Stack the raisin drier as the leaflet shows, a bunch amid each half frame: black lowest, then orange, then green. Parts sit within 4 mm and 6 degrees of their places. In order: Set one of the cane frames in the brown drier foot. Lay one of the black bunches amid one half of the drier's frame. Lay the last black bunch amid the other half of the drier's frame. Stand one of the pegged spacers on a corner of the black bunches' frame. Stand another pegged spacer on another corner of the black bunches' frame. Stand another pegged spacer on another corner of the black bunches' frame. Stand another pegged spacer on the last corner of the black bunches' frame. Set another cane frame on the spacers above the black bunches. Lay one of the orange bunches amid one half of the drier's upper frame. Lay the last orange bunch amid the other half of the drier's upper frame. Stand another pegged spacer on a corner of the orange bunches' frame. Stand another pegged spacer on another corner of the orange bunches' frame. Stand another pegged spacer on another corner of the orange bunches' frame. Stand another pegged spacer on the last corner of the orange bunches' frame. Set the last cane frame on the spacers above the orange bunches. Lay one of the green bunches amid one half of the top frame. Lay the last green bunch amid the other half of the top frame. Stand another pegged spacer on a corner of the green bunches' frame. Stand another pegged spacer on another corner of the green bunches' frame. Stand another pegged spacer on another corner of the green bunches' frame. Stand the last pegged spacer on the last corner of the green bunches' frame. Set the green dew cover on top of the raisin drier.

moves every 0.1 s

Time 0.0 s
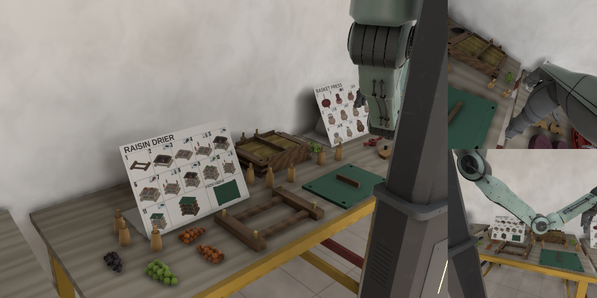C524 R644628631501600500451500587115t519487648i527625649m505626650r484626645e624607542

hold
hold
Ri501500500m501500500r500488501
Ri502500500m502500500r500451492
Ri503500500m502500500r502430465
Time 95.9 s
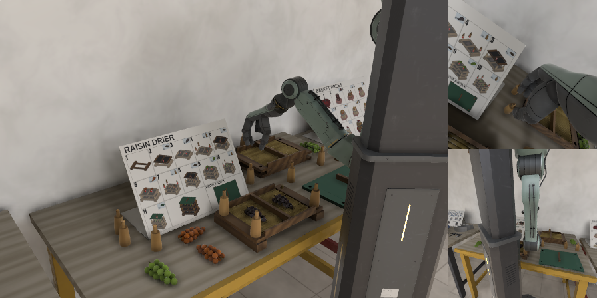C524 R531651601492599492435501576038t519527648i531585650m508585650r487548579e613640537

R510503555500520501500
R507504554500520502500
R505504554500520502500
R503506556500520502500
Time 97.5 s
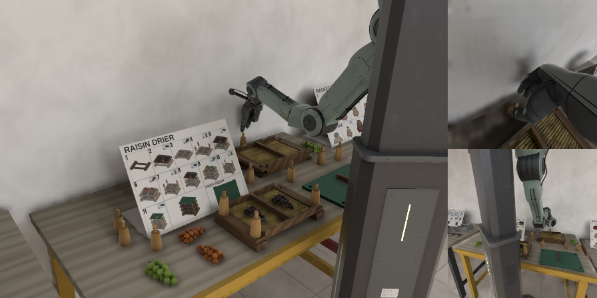C524 R524667685478597505527501596038t519527648i531585650m508585650r487548579e583622581

R501502499
hold
hold
R500512501
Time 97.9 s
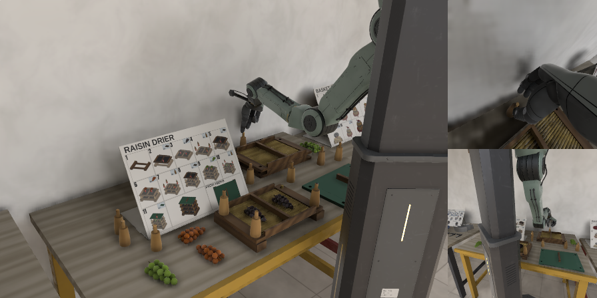C524 R524668685478597506527501596038t519527648i531585650m508585650r487548579e583622581

R501523502
R500527501
R500526501
R500522500
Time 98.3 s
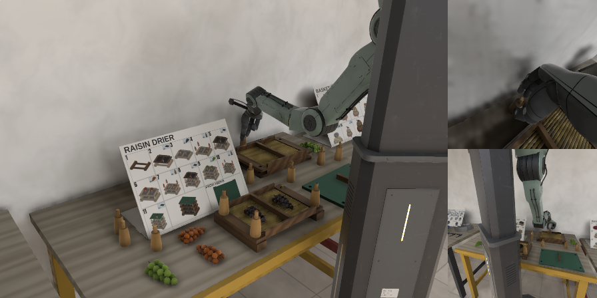C524 R524679685478597505527501596038t519527648i531585650m508585650r487548579e583622581

R501516500
R500509500
R500505500
hold
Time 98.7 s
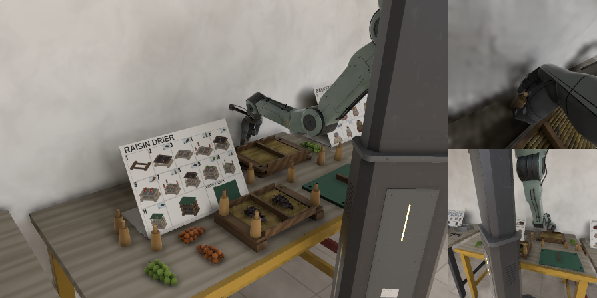C524 R524684685478597506528501596038t519527648i531585650m508585650r487548579e583622581

hold
hold
Rt500503500i500496500m500497500
Rt500504500i500494500m500495500
Rm500495500
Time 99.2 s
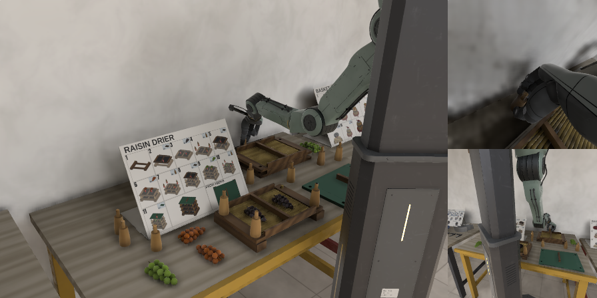C524 R524684685478597506528501596031t519530648i531580650m508581650r487548579e583622581

Rt500503500i500494500m500495500
Rt500503500i500494500m500495500
Rt500503500i500494500m500495500
Rt500504500i500494500m500495500
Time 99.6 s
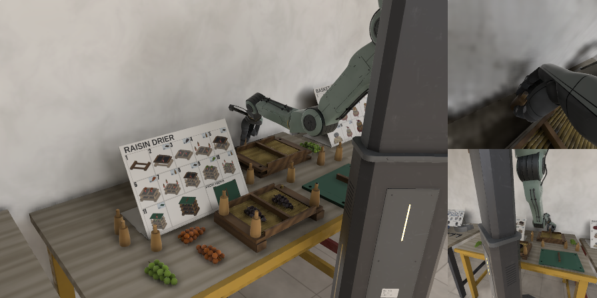C524 R524684685478597506528501596023t519532649i531574651m508575650r487548579e583622581

Rt500499500i500499499m500495500
Ri500500499m500498500
Rt501506499i499496499m500499499
Rt501512498i499493499m500498498r500500497
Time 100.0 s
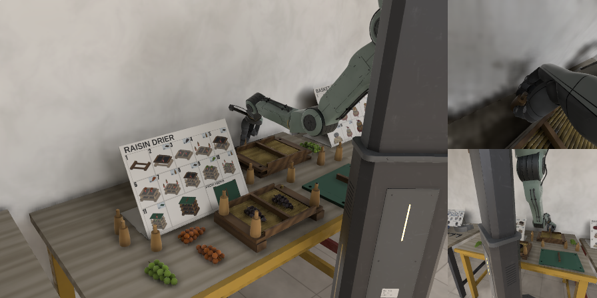C524 R524684685478597506528501596022t519532649i531573650m508573650r487548579e583622581

Rt501510498i499494499r500500496
Rt501510498i499494498m500497499
R500499500r500500497
R500493500i499493498r500500497e500493500
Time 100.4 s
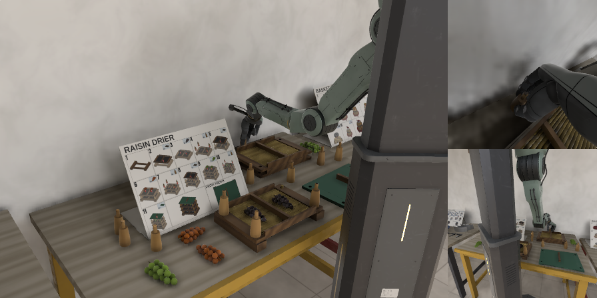C524 R524683685478597506528501596020t519533649i531573650m508573650r487548574e583622581

R500485500t502510498r500500497e500484500
R500478500r500501497e500479500
R500474500t502511498r500501497e500479500
R500474500r500501497e500480500
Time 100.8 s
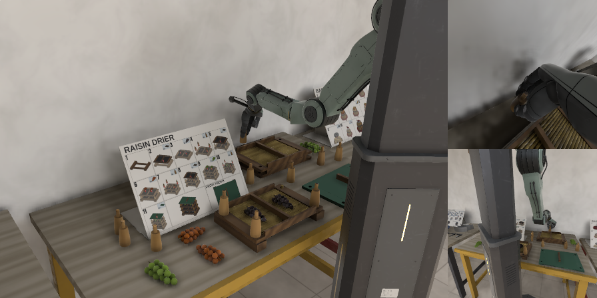C524 R524673685478597506528500596020t519534649i531573650m508573650r487549570e583614581

R500478500e500480500
R500481500t502511497m500496498r500501498e500480500
R500481500e500480500
R500480500r500502499e500480500
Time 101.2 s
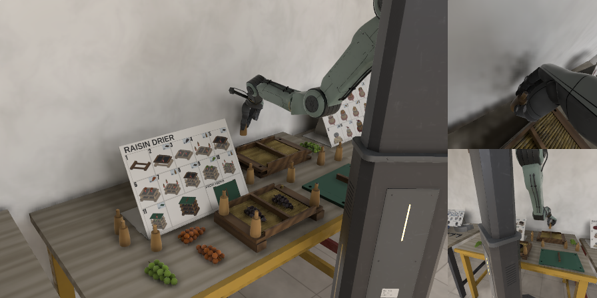C524 R524664685478597506528501596020t519534648i531573650m508573650r487550568e583605581

R500481500i498492497e500480500
R500480500e500480500
R500483500e500480500
R500489500t503512497e500482500
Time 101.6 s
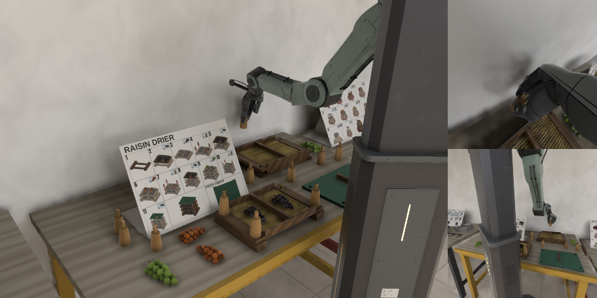C524 R524656685478597506528501596020t519533648i531572650m508573649r487552568e583597581

Rt503513497
hold
hold
hold
hold
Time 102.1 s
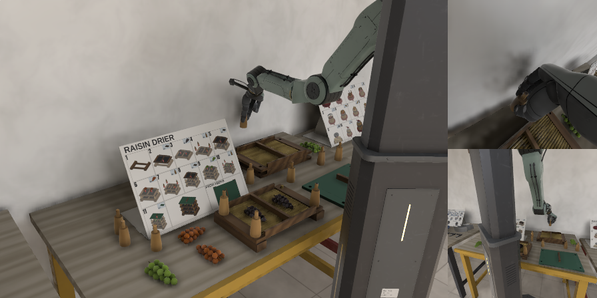C524 R524656685478597506528501596020t519534648i531573650m508573649r487552568e583594581

R502500492500496500500
R505501484500492500500
R508502476500487500500
R509500470500483500500
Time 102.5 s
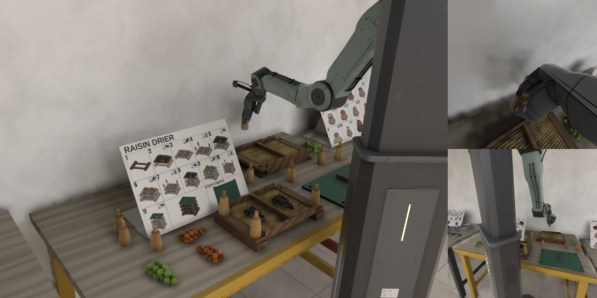C524 R526656679478597503516500599020t519534648i531573650m508573649r487552568e588599575

R509501467500482500500
R508502467500481501500
R509503468500481501500
R509503468499481500500
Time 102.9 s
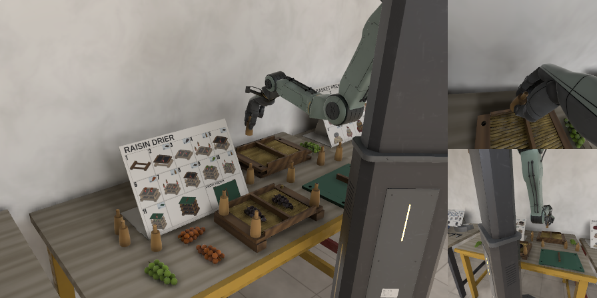C524 R530657664478597498488500599020t519534648i531573650m508573649r487552568e598606563

R509503467499481500500
R509502467499481500500
R509502466499481500500
R509502466499481501500
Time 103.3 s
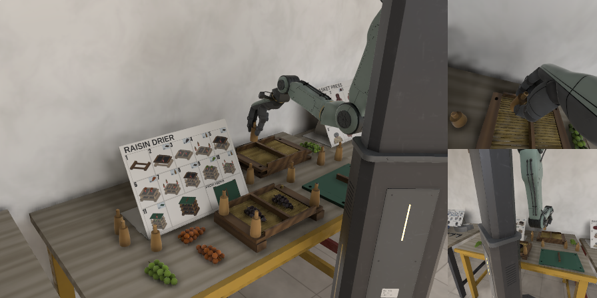C524 R534658649480598491460500592020t519534648i531573650m508573649r487552568e605610554

R509503467499481501500
R509503468499480500500
R509503467499480500500
R509502467499481500500
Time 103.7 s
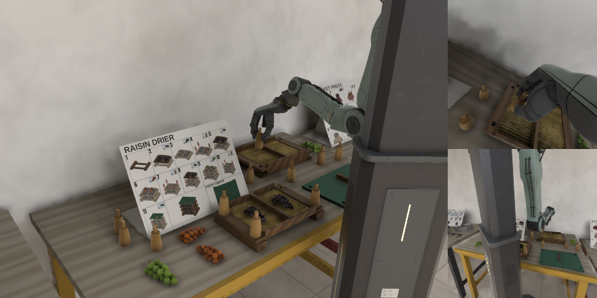C524 R538659633483598486435500576020t519534648i531573650m508573649r487552568e610611546

R509502467499481500500
R509502467499481500500
R508502467499481500500
R508503466499481500500
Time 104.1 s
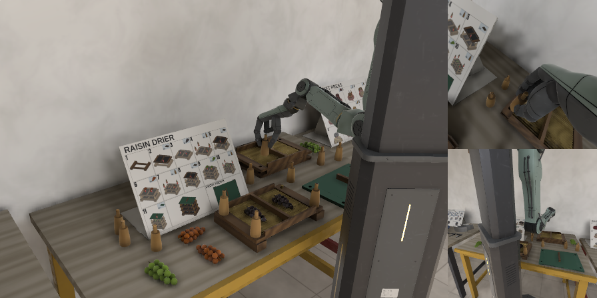C524 R543660618488598482416500555020t519534648i531573650m508573649r487552568e614612540

R508503466499481500500
R509503466499481500500
R509502466499481500500
R508503465498481499500
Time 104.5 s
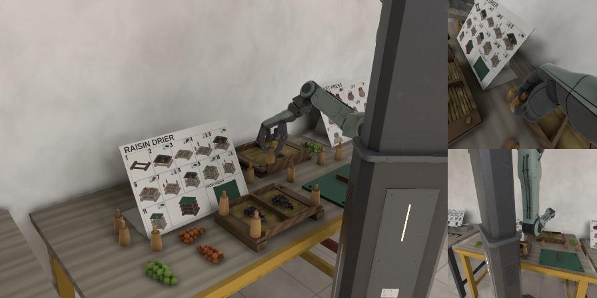C524 R547661603493598480404499529020t519534648i531573650m508573649r487552568e616612534

R508504466498481499500
R508505466499481500500
R508505466499481500500
R508505467499481499500
